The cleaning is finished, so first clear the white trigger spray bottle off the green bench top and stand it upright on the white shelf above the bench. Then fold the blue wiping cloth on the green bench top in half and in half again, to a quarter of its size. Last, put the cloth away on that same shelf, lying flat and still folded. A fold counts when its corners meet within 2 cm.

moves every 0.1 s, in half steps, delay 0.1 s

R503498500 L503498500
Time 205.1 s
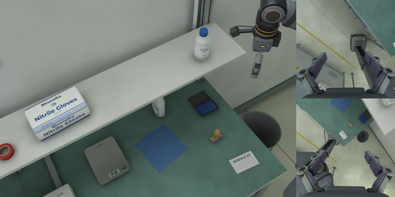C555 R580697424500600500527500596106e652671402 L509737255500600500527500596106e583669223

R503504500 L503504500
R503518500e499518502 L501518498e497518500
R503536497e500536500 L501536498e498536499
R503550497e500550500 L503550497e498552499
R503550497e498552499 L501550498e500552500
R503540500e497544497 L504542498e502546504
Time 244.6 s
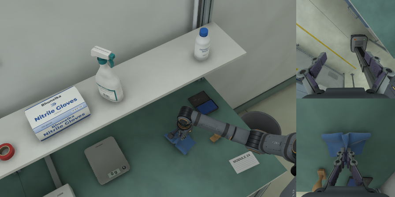C555 R525851442493599509437489577003e603801405 L508748255500600500527500596106e583680222

R494456508544500537500
R494458510547500540500
R491460511547500540500
R491464511544500537500
R492470509538500532500
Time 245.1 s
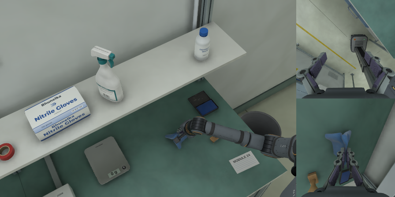C555 R524842444468586540446449566003e619807402 L509748255500600500527500596106e583680222

R495476509531500526500
R498482506523500519500
hold
R500494500506500505500
hold
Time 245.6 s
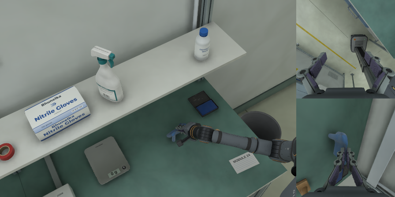C555 R523838445456571554455430555003e627810397 L509748255500600500527500596106e583680223

hold
hold
hold
hold
hold
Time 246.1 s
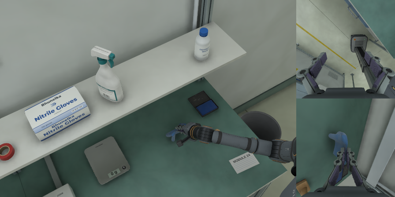C555 R522838445455571555455429555003e627810397 L509748255500600500527500596106e583680223

hold
hold
hold
hold
hold
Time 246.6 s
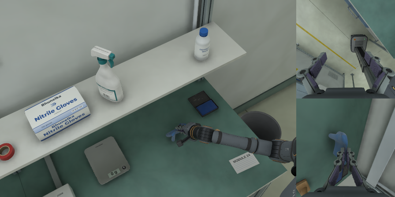C555 R522838445455571555455430555003e627810397 L509748255500600500527500596106e583680222

hold
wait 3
R511518491
R521538478498500499500
R534550463495500496500
R541546451491500492500
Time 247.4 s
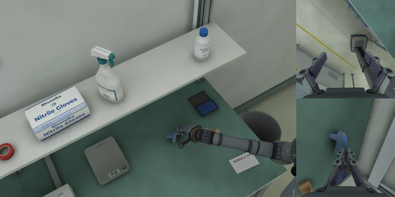C555 R524842443456571554455430555003e628810396 L508748255500600500527500596106e583680222

R546544445486500488500
R549544442483500486500
R546544445485500487500
R545544449488500490500
R540540453490500494500
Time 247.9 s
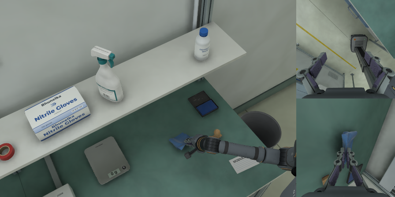C555 R534852431462580547449439561003e635812389 L509748255500600500527500596106e583680223

R535532462495500496523
R518514479
R507496495
R505474494
R514458486496500499508
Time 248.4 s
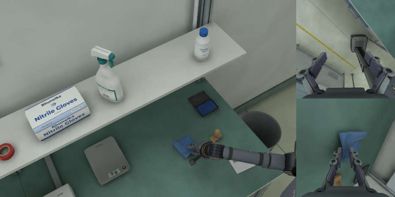C555 R538856426464582545448442563025e639813384 L509748255500600500527500596106e583680223

R518454481488500493500
R516458484479500482503
R506468492465500470500
R499476502456500463500
R496482507451500459500
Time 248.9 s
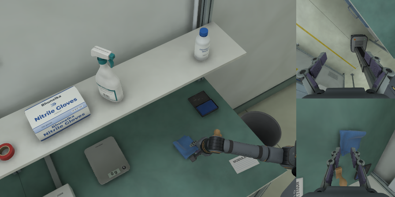C555 R541848423473590533443457570031e637812390 L509748255500600500527500596106e583680223

R497484510453500460503
R499484507462500468500
R500484503470500477500
R501488498482500487500
hold
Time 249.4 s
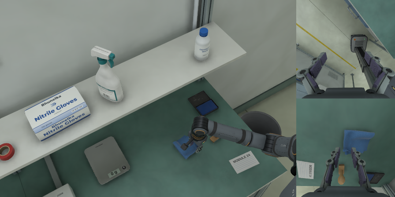C555 R540845424496600505437494577034e620807403 L508748255500600500527500596106e583680222

hold
hold
R502500501
R503502505500500500497
R505510528500508497500
R507522553498516493492
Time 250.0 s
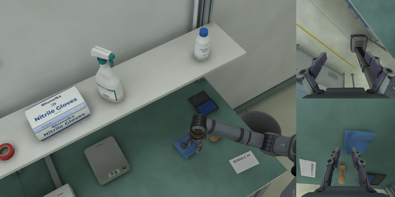C555 R540845424498600502437497577034e618806404 L509748255500600500527500596106e583680222

R510532579496524489500
R509540589496526489497
R509546576498522490500
R507548553500514494500
R507546526500508497500
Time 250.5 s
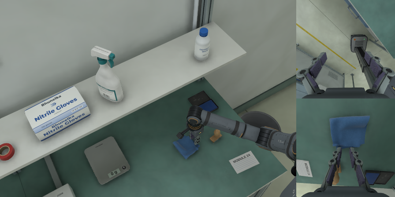C555 R541852439505600499449503586024e614802409 L509748255500600500527500596106e583680222

R504538511
R503524500
hold
hold
hold
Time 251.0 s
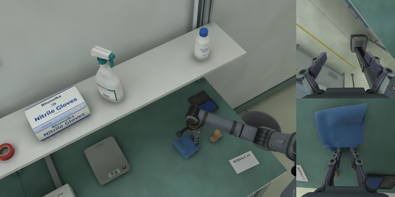C555 R542859442506600499452504588024e612802408 L509748255500600500527500596106e583680222

hold
R503504500503494500505
R504502498503490500510
R504502498502486501500
R504504498502486501511
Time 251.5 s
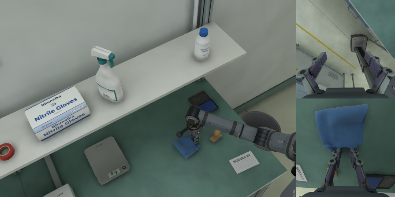C555 R542859442506600500450503586029e612802408 L509748255500600500527500596106e583680222

R504502498502486501500
R504502498502488501506
R504502498500490500500
R504502498500492500500
hold
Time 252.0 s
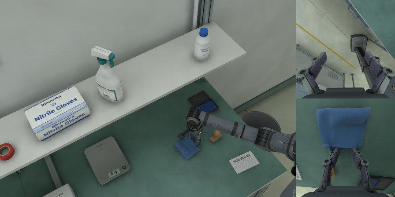C555 R542860442505600501442502582043e613802408 L509748255500600500527500596106e583680222

hold
hold
R503488500
R504474498500498500497
R505456491
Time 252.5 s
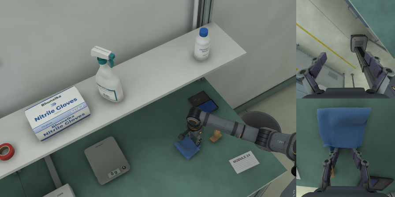C555 R542860442506600501441502580044e614802408 L509748255500600500527500596106e583680223

R504446480500498503493
R498448462502498504497
R495458446502496507500
R492468435501496508500
R490472434499496507494
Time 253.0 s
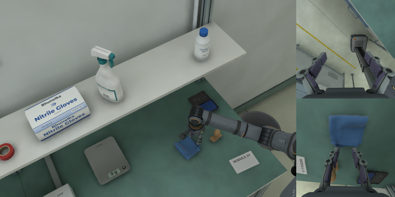C555 R542850437503600502439500579040e617802409 L509748255500600500527500596106e583680222

R491474440499496507500
R493478447500496506500
R496486465
hold
hold
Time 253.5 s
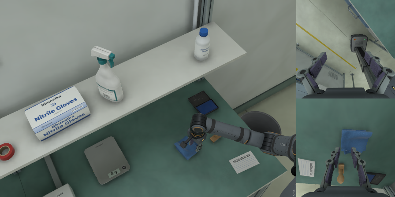C555 R540845424498600503437496577034e618806403 L509748255500600500527500596106e583680223

R503498500
R503498500
hold
hold
R505508525498504496497
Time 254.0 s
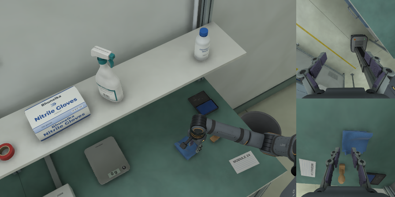C555 R540845424498600503437496577034e618806403 L509748255500600500527500596106e583680222

R506520552498510490493
R509532583496516483500
R509540591497520482492
R508546577497516485500
R507548553499512492500
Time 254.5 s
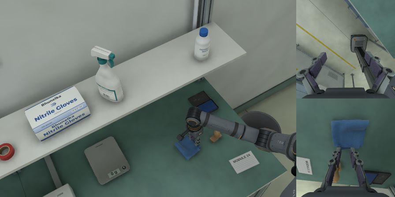C555 R541851437508600500444504583026e613803407 L509748255500600500527500596106e583680222

R507544526501506496500
R505536510
R503524500
R501512498502498501504
R500502500502496501500
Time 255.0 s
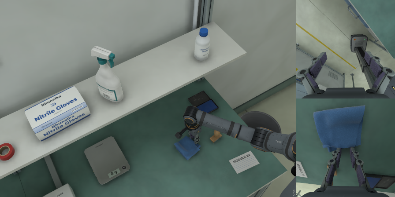C555 R542859442511599499448506585026e609802407 L509748255500600500527500596106e583680222

R499502502502494501508
R499502502502492501500
R497502503502492501505
R499500502502492501500
R500500503502494501505
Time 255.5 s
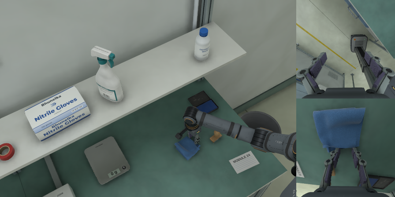C555 R541859443510599501443505582038e609802407 L509748255500600500527500596106e583680222

R500500503502494501500
R499502504500494500500
hold
R500500500500498500500
hold
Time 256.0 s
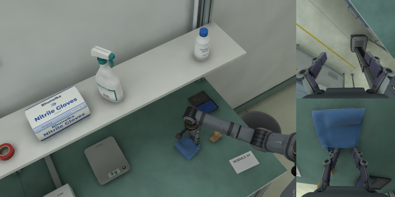C555 R540860443510600501440505580043e608802407 L509748255500600500527500596106e583680222

hold
hold
R503502500502500501500
R503502500503500503504
R504502498503498503500
R505502497503496503509
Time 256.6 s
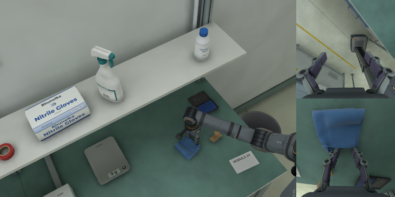C555 R540860443509600502440504580043e609802407 L509748255500600500527500596106e583680222

R507504495502494501500
R508502496
R508502496500496500500
hold
hold
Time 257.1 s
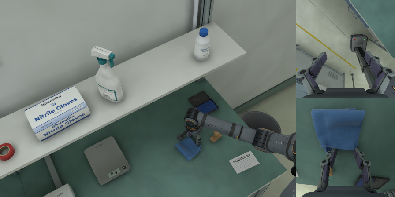C555 R541860443508600504438502578052e611803407 L509748255500600500527500596106e583680222

R503500500
R503488500
R504472498500500500496
R503454490502500501500
R504444477500500503492
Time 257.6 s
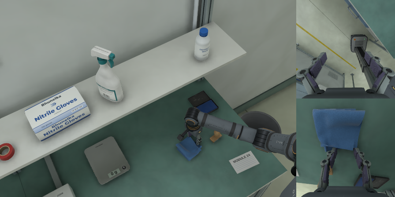C555 R541858443508600503437502578052e611802407 L508748255500600500527500596106e583680222

R501450459499500507500
R498460443498498509494
R496470434499498510500
R494472430498498509495
R494474435498500509500
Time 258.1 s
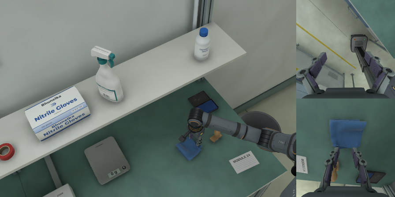C555 R541849434503600504437499577039e616803407 L509748255500600500527500596106e583680222

R497478445498500509500
R500486463498500506500
hold
hold
R501498498
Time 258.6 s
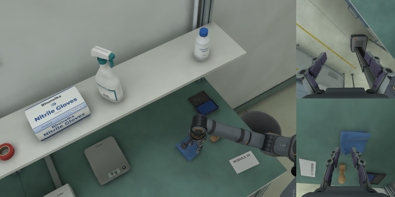C555 R540845424498600503437496577035e619806403 L509748255500600500527500596106e583680223

hold
R503502500
R511522499
R518546500
R521562500
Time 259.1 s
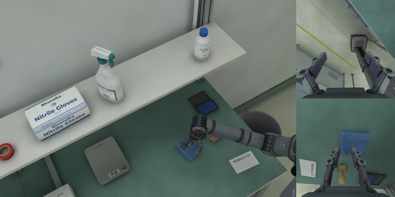C555 R540846424498600503437497577035e619806403 L508748255500600500527500596106e583680222

R517564499
R510554501
R506544500500500500490
R499528504
R496512505502500501481
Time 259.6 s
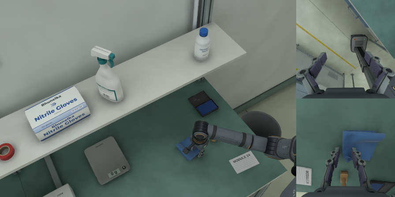C555 R543859424498600503437497577035e622808400 L509748255500600500527500596106e583680222

R494506508
R495506509500500500490
R494506510498500499492
R494506510498500499493
R495504509
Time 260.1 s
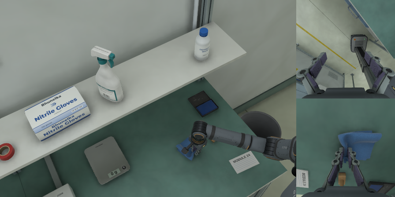C555 R542860425498600503437496577008e621808400 L509748255500600500527500596106e583680223

R495504509
hold
hold
hold
R502502501502500501500
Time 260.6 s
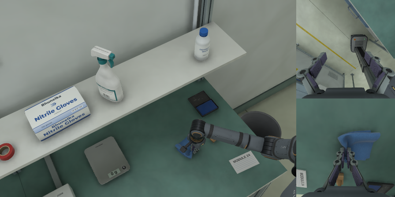C555 R540860427498600503437496577005e619808400 L509748255500600500527500596106e583680223

R502492501506500505500
R502478501514500512500
R502468504521500518500
R500462503528500523500
R502466501528500523500
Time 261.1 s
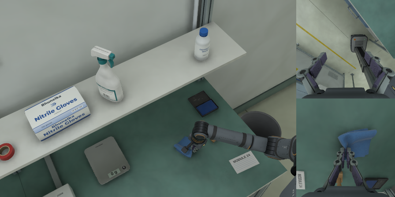C555 R540857427491599512437485576004e623808400 L508748255500600500527500596106e583680223

R500472500523500519500
R500482500514500512500
hold
R502498501
hold
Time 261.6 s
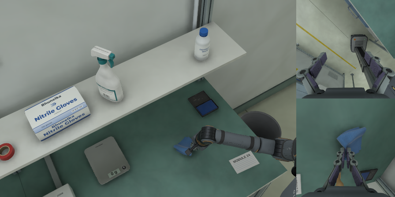C555 R540852427481595524440469574004e630809399 L509748255500600500527500596106e583680223

hold
hold
R500486503508500506500
R495474509517500514500
R490458515529500524500
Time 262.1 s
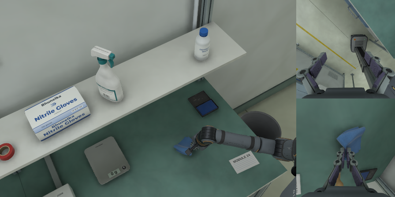C555 R540851428479594526440467573004e631809399 L509748255500600500527500596106e583680223

R487448518540500534500
R487440515549500541500
R488436514554500545500
R491436511557500548500
R492434509554500545500
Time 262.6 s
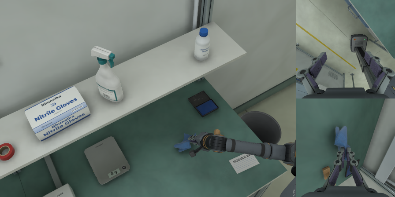C555 R537840431457574553453432557004e640810393 L509748255500600500527500596106e583680223

R492422504544502535500
R490404497532504524500
R486384491518508513500
R486372488508510506500
R486364486503510503500
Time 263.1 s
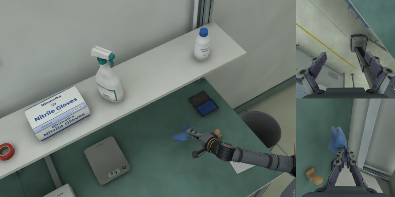C555 R534821431446548570471412538004e644813381 L509748255500600500527500596106e583680223

R486362486502508501500
R487362484500506500500
R488362487
R490362487500504500500
R491362489
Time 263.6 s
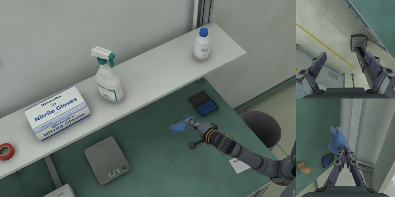C555 R531792428449547572473412539004e625816376 L509748255500600500527500596106e583680223

R491362489
R491360489
R489362491
R488362493
R484362494502502501500
